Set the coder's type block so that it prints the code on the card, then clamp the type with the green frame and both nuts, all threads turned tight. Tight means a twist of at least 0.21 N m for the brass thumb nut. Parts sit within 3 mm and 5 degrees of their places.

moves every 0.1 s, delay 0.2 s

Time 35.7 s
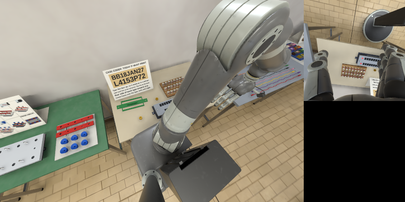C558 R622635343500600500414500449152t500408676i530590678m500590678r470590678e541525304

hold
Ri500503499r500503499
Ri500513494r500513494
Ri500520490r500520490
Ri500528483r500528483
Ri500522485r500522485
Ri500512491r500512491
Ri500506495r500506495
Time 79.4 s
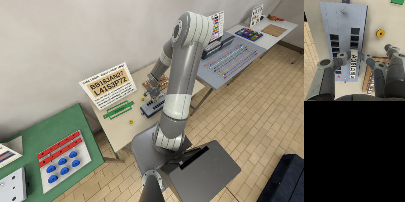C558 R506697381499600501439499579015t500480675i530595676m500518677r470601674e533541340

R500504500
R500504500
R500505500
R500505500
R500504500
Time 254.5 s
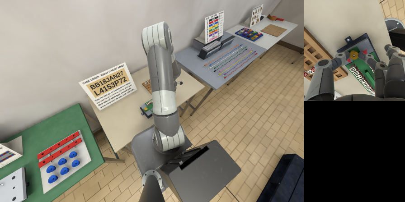C558 R543700398500600500504500400023t500475675i530595676m500521677r470595676e507552351

R500500500500500500500
hold
hold
hold
R500500500500500500500
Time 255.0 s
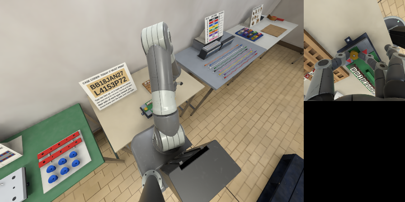C558 R543700399500600500502500400023t500475675i530595676m500521677r470595676e507552351

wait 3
R498499499500494500500t500511496m500482493
R497499499500486500500t500503499m500495498
R498499499500470501500t500499500m500501500
R499500499500453501500t500498500m500502500
R500500500500447500500t500496500m500503500
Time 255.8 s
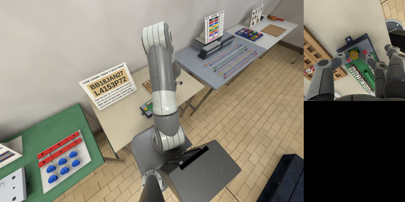C558 R542700398500600500512500401023t500474675i530595676m500521677r470595676e507551351

R501500500500447500500m500503500
R500500500500446500500i500502499m500503500r500502499
R501499501500446500500i500504498r500504498e525496496
R500499500500447500500i500515492m500502500r500516492
R500500500500447500500i500520488r500520489
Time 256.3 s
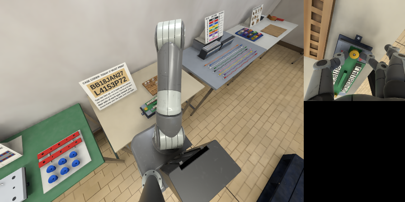C558 R542700398500600500590500456032t500471675i530595676m500525678r470595676e520548349

R500500500500446500500i500519488m500501500r500516490
R500500501499447501500i500513491r500513490
R500500500499447501500i500509493r500510492
R500500500500447500500i500506495r500508494
R499500500500447500500e523501495
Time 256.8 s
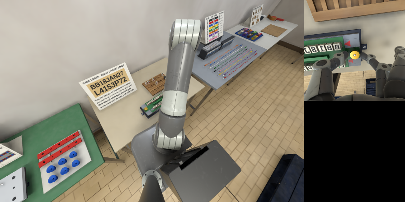C558 R542700399500600500583500556034t500470675i530618662m500527678r470616664e532547347

R499500500500447500500
R501500500500447500500
R500500500500447501500
R499500500500446501500
R500500499500447500500r500500499
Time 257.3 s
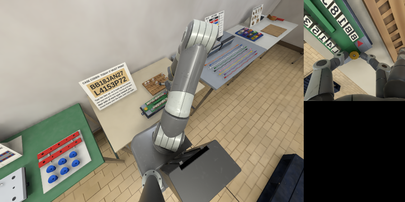C558 R542700399500600500492500600034t500470675i530624658m500527678r470624657e543548345

R500500499500447500500
R499500500500447500500r500501499
R500500500500447500500
R500500500500450500500
R500500500500470500500
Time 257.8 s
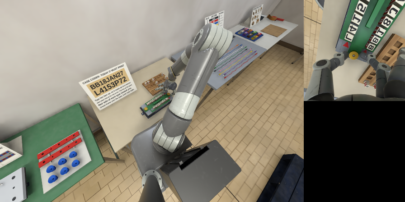C558 R542700399500600500409500543034t500470675i530624657m500527678r470624657e555550343

R500500500500491500500
Rm500502501
hold
Rt500503501m500498501
R499501499500502500500t500504500m500496500
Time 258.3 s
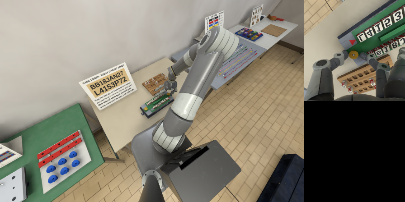C558 R542700399500600500400500495033t500470675i530624657m500526677r470625657e559552342

R499501499500503500500t500504500m500495500
R500500500500503499500t500502499m500497499
R500500500500503500500t500510497i500496503m500487495r500495504
R499500500500505500500t500518493i500493506m500474488r500493506
R499499500500510500500t500525490i500492506m500466483r500493506
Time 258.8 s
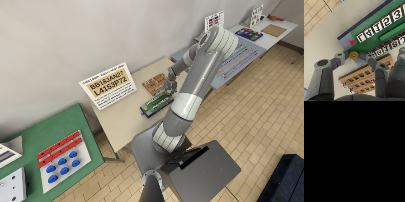C558 R542700399500600500400500500027t500472676i530624657m500523678r470625657e558551342

R499499500500527500500t500519493i500492506m500475489r500492506
R499499500500545500500t500514495i500492506m500482493r500492506e488495503
R500499500500552500500t500516494i500492505m500479491r500492506
R500499500500554500500t500518493i500492505m500475489r500492505
R500499500500554500500t500520492i500492505m500472487r500492505
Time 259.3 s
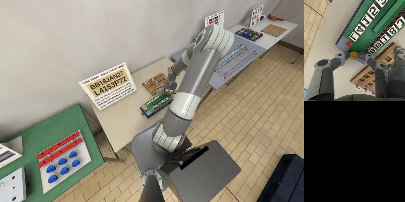C558 R542700399500600500405500531023t500474675i530615665m500520676r470616664e555550343

R500499500500553500500t500523491i500492505m500468485r500492505
R500499500500553500500t500522491i500492505r500492505
R500499499500554500500t500523491i500493504m500467485
R500499499500554500500m500468485
R500499499500554500500
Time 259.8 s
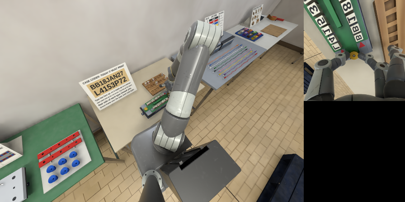C558 R542701399500600500480500598022t500475675i530603673m500520677r470604672e544548346

R500499499500553500500t500521492m500468485
R500499499500553500500t500520492i500499500m500469486e482499502
R500499498500553500500
R500499498499554500500
R499499498499554500500t500519493i500498501m500470487
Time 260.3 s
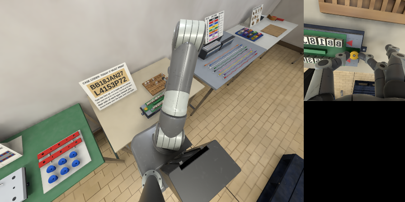C558 R542701399500600500581500558022t500475675i530597676m500521677r470599675e533547347

R499499498500553500500
R499499498500553500500m500471487e480502502
R499499498500553500500t500518493i500499500
R499500498500553500500t500517494
R499500498499554499500m500472488
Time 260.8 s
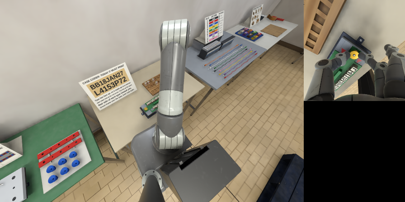C558 R542700399500600500595501468022t500476675i530595676m500521677r470599675e521548349

R498500499499554499500e474507504
R498500499500549500500t500516494m500474488
R499500499500530500500
Rt500515495m500475489
R499500499499501500500
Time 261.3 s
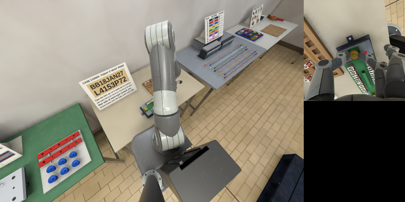C558 R542700399500600501511501401022t500476675i530594676m500521677r470599675e509551351

hold
hold
R499500499500494500500t500511496m500481493
R499500499500486500500t500504499m500494498
R499500499499470500500t500499500m500501500
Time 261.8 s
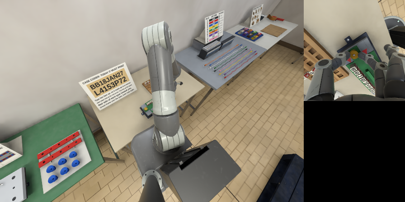C558 R542700399500600500502500400022t500476675i530594676m500521677r470599675e507552351

R499500499499453500500t500498500m500502500
R500500500500446500500t500497500m500503500
R502500500500445500500t500497500m500503500
R501500500500446500500
R500499501500447500500i500506497m500502500r500505497
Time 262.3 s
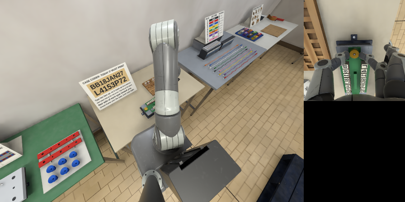C558 R542700398500600500563500423028t500473675i530594676m500524678r470599675e515549350

R500499500499447501500t500499500i500516491m500502500r500514491e526497497
R500500500500446501500i500517491m500502500r500515491
R501500501500447500500i500516490r500515490
R500500500500447500500t500499500i500513491r500512491
R499500500500447500500i500512491
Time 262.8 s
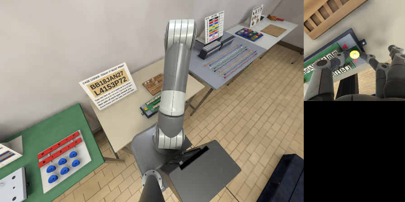C558 R542700399500600500598500517033t500471675i530607670m500527678r470610668e528547348

R500500500500447500500i500509493r500505495
R500500500500446501500r500504496
R499500500499447501500
R499500500499447500500i500502499r500503497e522503496
R500500500500447500500
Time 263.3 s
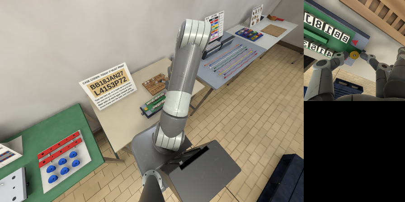C558 R542700399500600500533500594034t500470675i530623658m500528678r470620661e539547346

R500500499500447500500
R499500499500446500500r500503497
R499500500500447500500i500501499r500503497
R500500500500447500500r500503497
R500500500500447500500r500503497
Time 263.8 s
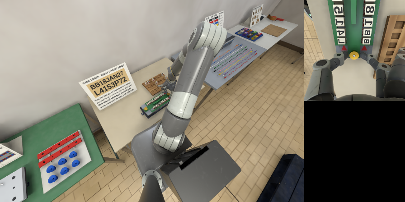C558 R542700399500600500435500576034t500470675i530624658m500528678r470618662e550549344

R500500500500450500500
R500500500500470500500r500505496
R500500500500491500500
Rm500502501
Rr500505496
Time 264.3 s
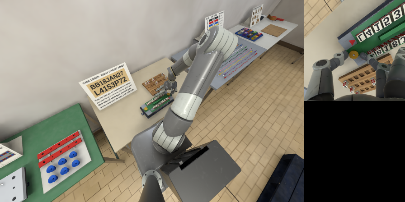C558 R542700399500600500400500497033t500470675i530623658m500527678r470616664e559551342

Rt500503501m500498501r500505496
R500501499500501500500t500504500m500496500
R500501499500503500500t500504500m500495500
R500500500500504500500t500502499i500501499m500497499r500501499
R499500500500504500500t500509497i500499501m500486495r500499501
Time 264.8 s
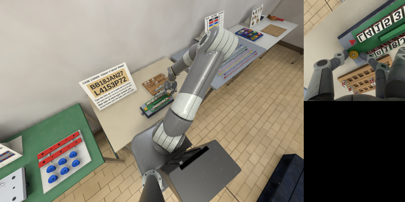C558 R542700399500600500400500497030t500471676i530623658m500525678r470623658e559552342

R499500500500504500500t500518493i500495504m500474488r500496504
R499499500500509500500t500523491i500492506m500467484r500492506e501500500
R500499500500527500500t500521492i500491507m500472487r500491507
R500499501500545500500t500518494i500492506m500476490r500492506
R500499501500552500500t500520493i500492505m500473488r500492505
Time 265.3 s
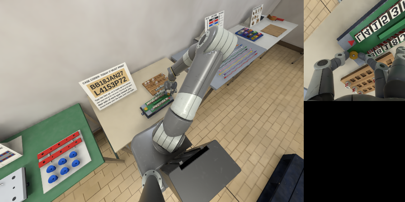C558 R542700398500600500400500508023t500474675i530618663m500520677r470618663e558552342

R500499500500554500500t500522492i500492505m500470487r500492505
R500500500500554500500t500523491i500492505m500469485r500492505
R500500500500554500500t500522492i500492505m500469486r500492505
R501499500500553500500t500520492i500493504m500470486r500493504
R501499499500553500500i500496502m500471487r500496502
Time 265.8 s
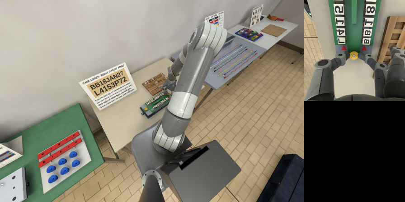C558 R542700399500600500450500587022t500475675i530606671m500520677r470606671e548549345

R501500499500554500500
R500500499500553500500t500519493i500498501m500472488r500498501
R500500498500553500500e482499503
R500500498500554500500
R500500498499554500500t500517493i500498500m500473488r500498500
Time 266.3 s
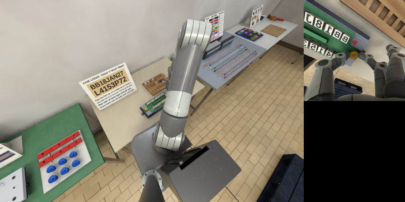C558 R542700399500600500551500586022t500475675i530599675m500520677r470599675e537547347

R500500497499553500500t500517494
R499500497500553500500i500498501m500474489r500498500
R499500497500554500500i500498501r500498501e480501503
R498501495499554500500t500515495
R498503496499553500500t500508497i500499500m500482493
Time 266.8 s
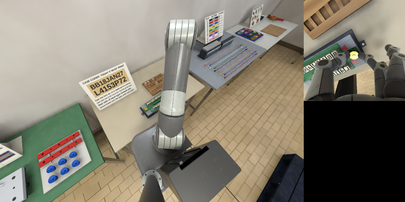C558 R543700399500600501600500499021t500477675i530596675m500521677r470596675e526547348

R496505498499553500500t500506498m500485494r500501500
R496505499499554500500t500503500m500489497r500501500
R496506499499554500500t500501500m500491497r500499500e477510506
R496506500499550500500m500493498
R497506500499530500500t500498501m500496499
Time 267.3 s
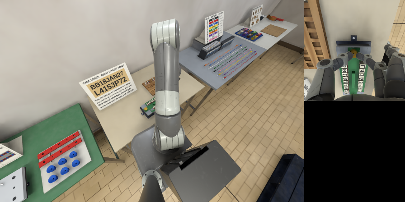C558 R543699399500600501549501413009t500483673i530595676m500515675r470596676e513549350

R498506501500510500500t500497502m500498500
Rt500496502i500501500m500498500r500502499
Ri500502499r500503499
R499506501499498500500i500503499m500499501r500504499
R499504501499494500500t500494502i500509496m500502501r500509496
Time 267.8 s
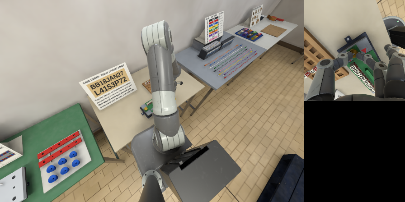C558 R542699399500600501502501400009t500484673i530595676m500515675r470594676e507551351

R499502501500487500500t500489503i500519489m500508502r500517490
R499502500500469500500t500487503i500523485m500512502r500516490
R500503499499450500500t500490502i500519486m500512502r500516489
R501502500500443500500i500511491m500508502r500514489
R501501501500443501500
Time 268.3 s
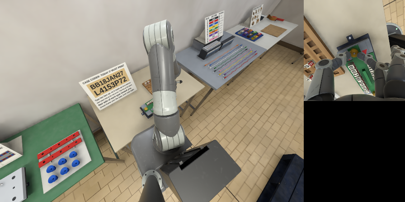C558 R542699398500600500527500404022t500476675i530613666m500521677r470611668e510550350

R500501500500443501500i500503497m500501500e529495497
R500501500500443500500
R500501500500443500500i500504497
R500501500500447500500
R500501500500469500500i500502498
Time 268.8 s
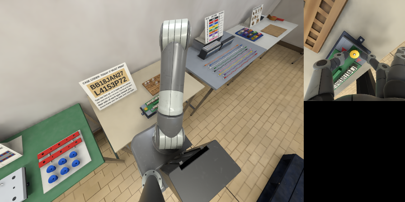C558 R542700399500600500598500482035t500470676i530622660m500528678r470624657e523548348

R500501500500491501500
R500500500
hold
Rt500504500m500497500
R500500500500501500500t500511500m500489500
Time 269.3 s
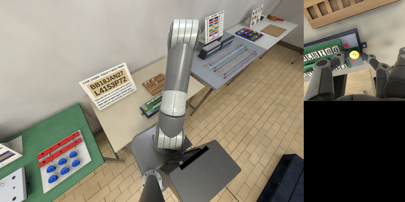C558 R542700399500600500595500532035t500470676i530625657m500528678r470624657e530547348

R500500500500503500500t500511500m500489500
R500500500500504500500t500503499m500496499
R500500500500504500500t500510496i500495504m500484493r500495504
R500501500500505500500t500519491i500493506m500470485r500493506
R500500500500509500500t500524489i500493506m500464482r500492506
